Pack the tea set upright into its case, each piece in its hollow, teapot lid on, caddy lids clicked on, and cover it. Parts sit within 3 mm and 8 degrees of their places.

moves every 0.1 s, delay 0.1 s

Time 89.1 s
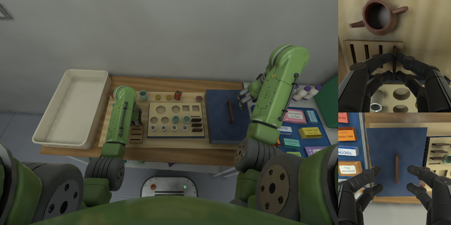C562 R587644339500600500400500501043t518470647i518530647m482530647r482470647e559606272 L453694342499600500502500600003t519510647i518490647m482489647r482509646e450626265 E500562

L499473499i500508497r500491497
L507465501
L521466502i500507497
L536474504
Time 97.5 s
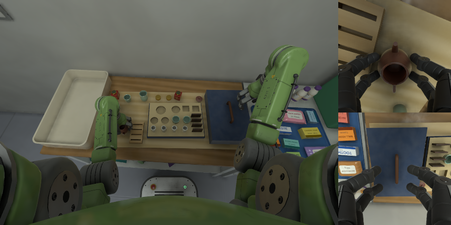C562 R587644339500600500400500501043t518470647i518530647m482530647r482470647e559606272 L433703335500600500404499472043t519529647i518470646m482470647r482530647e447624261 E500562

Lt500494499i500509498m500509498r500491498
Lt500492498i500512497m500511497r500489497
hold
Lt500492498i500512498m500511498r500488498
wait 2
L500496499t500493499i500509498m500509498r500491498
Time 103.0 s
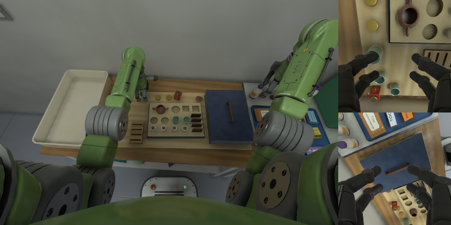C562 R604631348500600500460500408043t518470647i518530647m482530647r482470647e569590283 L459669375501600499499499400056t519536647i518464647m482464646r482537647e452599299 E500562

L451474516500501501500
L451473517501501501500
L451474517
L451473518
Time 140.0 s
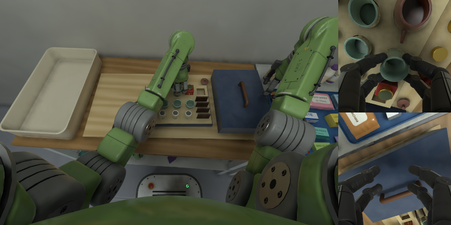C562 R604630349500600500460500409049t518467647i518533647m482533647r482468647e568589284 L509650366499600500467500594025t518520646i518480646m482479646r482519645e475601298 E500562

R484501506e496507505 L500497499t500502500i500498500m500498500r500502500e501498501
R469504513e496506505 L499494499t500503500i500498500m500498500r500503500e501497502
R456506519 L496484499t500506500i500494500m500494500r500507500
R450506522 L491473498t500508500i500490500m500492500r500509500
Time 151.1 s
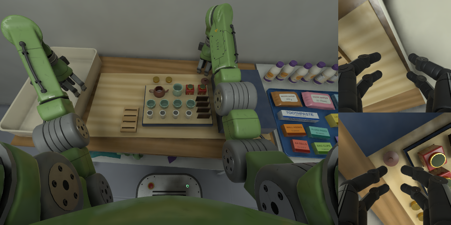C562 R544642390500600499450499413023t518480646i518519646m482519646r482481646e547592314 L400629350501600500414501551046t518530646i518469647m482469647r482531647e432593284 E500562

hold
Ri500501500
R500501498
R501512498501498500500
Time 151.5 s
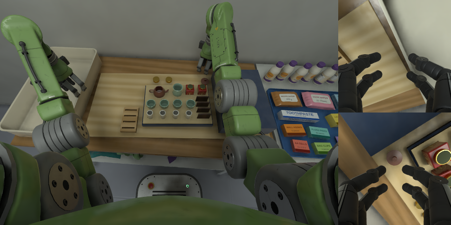C562 R544642390501600500450500414026t518478647i518521647m482521647r482479646e546592314 L400629350501600500414501551046t518530646i518469647m482469647r482531647e432593284 E500562

R501523497501497500500
R501532496501497500500
R500533498501498500500
R500529498
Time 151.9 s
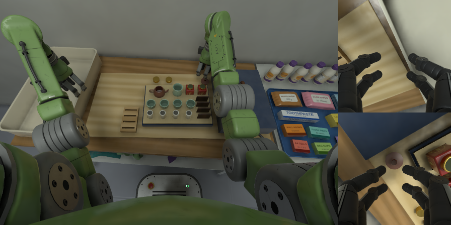C562 R544653389501600501453501412027t518478647i518521647m482521647r482479646e547599312 L400629350501600500414501551046t518530646i518469647m482469647r482531647e432593284 E500562

R500520499
R500510499
hold
R501499498
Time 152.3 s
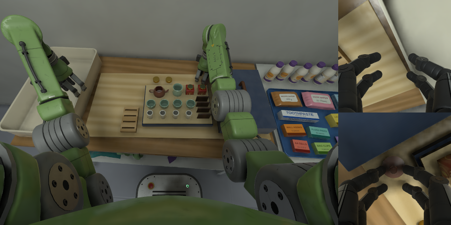C562 R544660389501600501453501412027t518478647i518521647m482521647r482479646e546602312 L400629350501600500414501551046t518530646i518469647m482469647r482531647e432593284 E500562

hold
R501499499
Rt500503500i500497500m500497500r500502500
Rt500509500i500492500m500492500r500508500
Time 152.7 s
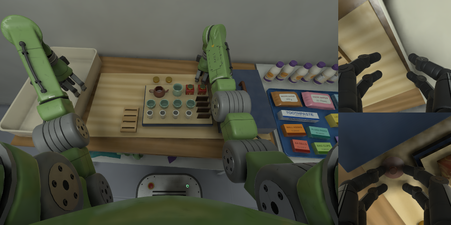C562 R544660389501600501453501412026t518479647i518521647m482521647r482479646e547602311 L400629350501600500414501551046t518530646i518469647m482469647r482531647e432593284 E500562

Rt500502500i500498500m500498500r500502500
Rt500505498i500493498m500492498r500507498
Rt500503500i500496500m500496500r500503500
Rm500495500r500504500
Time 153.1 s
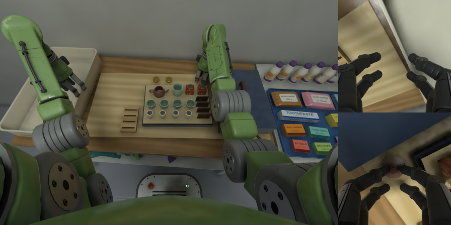C562 R544660389501600501453501412015t518484646i518515646m482515646r482484646e547602311 L400629350501600500414501551046t518530646i518469647m482469647r482531647e432593284 E500562

Rt500503501i500497501m500497501
Rt500501500i500499500m500499500
Rt500503498i500495498m500496498r500504498
Rt500504498i500494497m500495497r500505498
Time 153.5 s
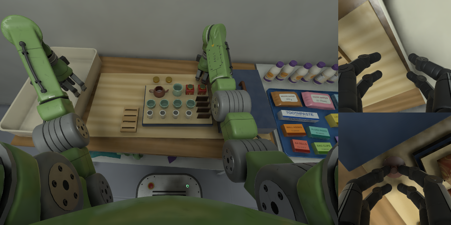C562 R544660389501600501453501412011t518486647i518513647m482511646r482488646e547602312 L400629350501600500414501551046t518530646i518469647m482469647r482531647e432593284 E500562

Rt500506498i500493497m500494498r500506498
R501497499i500494498
R501492499r500502500
R501479499
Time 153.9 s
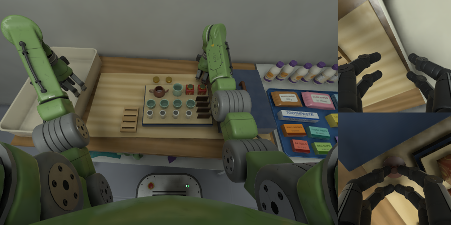C562 R544659389501600501453501412008t518488646i518512646m482507645r482492644e547601311 L400629350501600500414501551046t518530646i518469647m482469647r482531647e432593284 E500562

R500466498t500504499
R495458497
R487458495
R472469490499504500500
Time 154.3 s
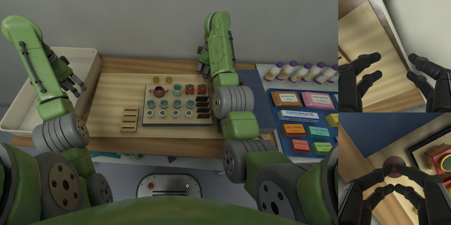C562 R542643389501600502453502412009t518488647i518513646m482506645r482492645e545595312 L400629350501600500414501551046t518530646i518469647m482469647r482531647e432593284 E500562

R458483484499509500500
R450494480499514500500
R448497480500516500500
R448499480500518501500
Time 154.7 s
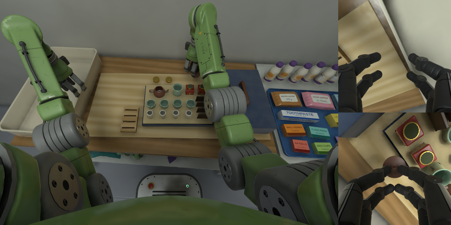C562 R523639382501600501438502421008t518488647i518513646m482506645r482492645e537596307 L400629350501600500414501551046t518530646i518469647m482469647r482531647e432593284 E500562

R449500480500518501500
R449500479499518501500
R449501479499517500500
R450500480500515500500
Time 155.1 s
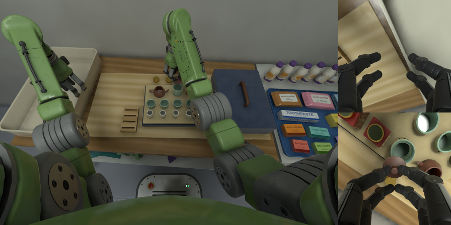C562 R501639374501600501420501440008t518488647i518513646m482506645r482492645e527599304 L400629350501600500414501551046t518530646i518469647m482469647r482531647e432593284 E500562

R453501482500512501500
R465503486500508501500
R479504490
R491503495
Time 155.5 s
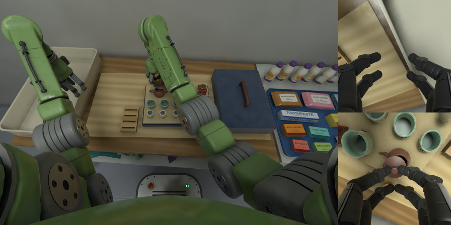C562 R485641368501600501413502451008t518488647i518513646m482506645r482492645e520600302 L400630350501600500414501551046t518530646i518469647m482469647r482531647e432593284 E500562

hold
hold
hold
R502500498500500501500
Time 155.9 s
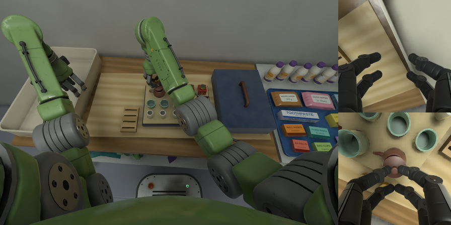C562 R484641368501600501413501450008t518488647i518513646m482506645r482492645e519601302 L400629350501600500414501551046t518530646i518469647m482469647r482531647e432593284 E500562

R503501498
R503504498
R502506499
R502507499
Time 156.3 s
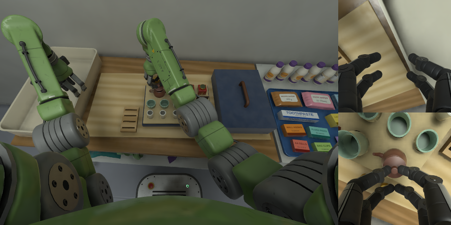C562 R485643368500600500413500451008t518488647i518513646m482506645r482492645e520602302 L400629350501600500414501551046t518530646i518469647m482469647r482531647e432593284 E500562

R501505499
R501505499
R501504499
hold
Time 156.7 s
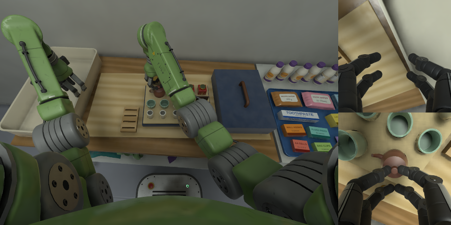C562 R485645368500600501413500450008t518488647i518513646m482506645r482492645e520604301 L400629350501600500414501551046t518530646i518469647m482469647r482531647e432593284 E500562

hold
Rt500503499i500496499
R501499499t500501500i500499500m500499500r500501500
Rt500499500i500501500m500501500r500499500
R501498499t500499500i500501500m500502500r500498500
R501497498t500498500i500502500m500503500r500497500
R502495499t500497500i500503500m500503500r500497500
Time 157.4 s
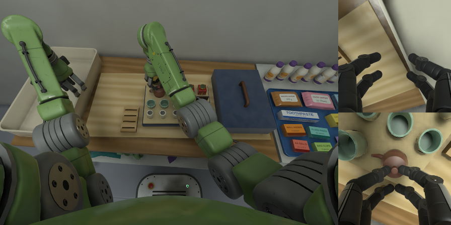C562 R485645368500600500413500451012t518486647i518514646m482508645r482490645e520603301 L400629350501600500414501551046t518530646i518469647m482469647r482531647e432593284 E500562

R504490503t500494500i500506500m500508501r500494501
R508486510t500490499i500511500m500514501r500487501
R515489522t500490499i500510500m500515501r500487501
R521496532499500500500t500493500i500507500m500511501r500489501
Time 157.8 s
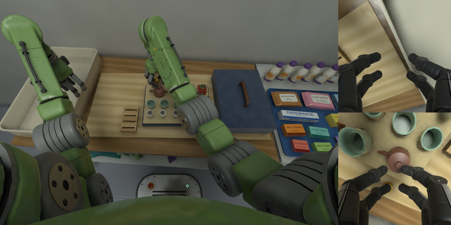C562 R488641373500600500413501451030t518477646i518523646m482520646r482480646e521600305 L400629350501600500414501551046t518530646i518469647m482469647r482531647e432593285 E500562

R524501536m500506501
R524503536e508479525
R520502530
R515501521m500501500
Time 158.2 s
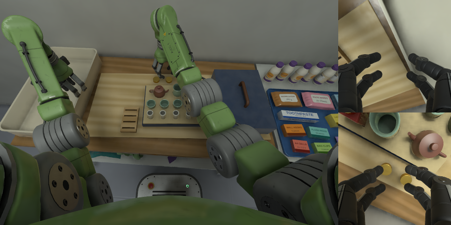C562 R497643387500600499413500450036t518474647i518526646m482525647r482475646e523592315 L400630350501600500414501551046t518530646i518469647m482469647r482531647e432594284 E500562

R509500511
R504499503
hold
hold
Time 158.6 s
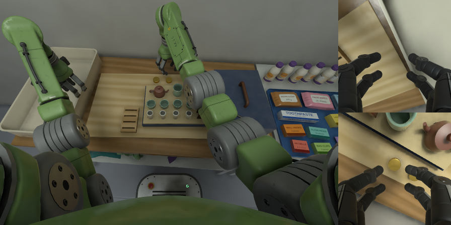C562 R499643390500600499413500451036t518474647i518526646m482526647r482475646e524590318 L400630350501600500414501551046t518530646i518469647m482469647r482531647e432594284 E500562

hold
R500512499
R500525500
R500536499
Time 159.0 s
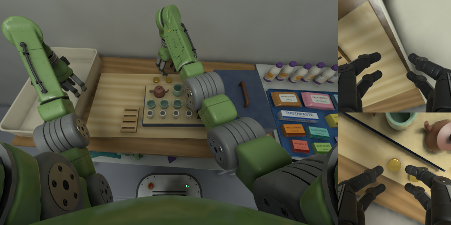C562 R499648390500600499413500450036t518474647i518526646m482526647r482475646e524592318 L400630350501600500414501551046t518530646i518469647m482469647r482531647e432594284 E500562

R500537500
R501532498
R501522499
R501512498
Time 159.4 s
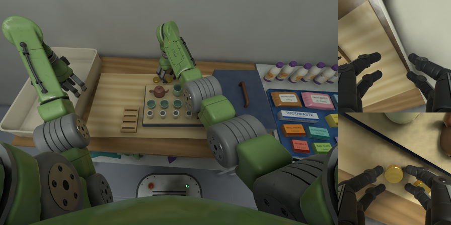C562 R499662390501600499413500451036t518474647i518526646m482526647r482475646e524596317 L400630350501600500414501551046t518530646i518469647m482469647r482531647e432594284 E500562

hold
hold
hold
Rt500506500i500495500m500495500r500505500
hold
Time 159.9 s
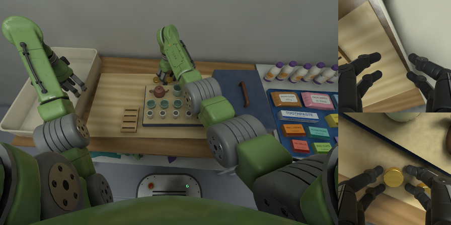C562 R499663390500600500413500450035t518475647i518525646m482525647r482475646e524597317 L400630350501600500414501551046t518530646i518469647m482469647r482531647e432594284 E500562

Rt500506500m500495500
Rt500506500i500495500m500495500r500505500
Rt500506500i500495500m500495500r500505500
Rt500506500m500495500
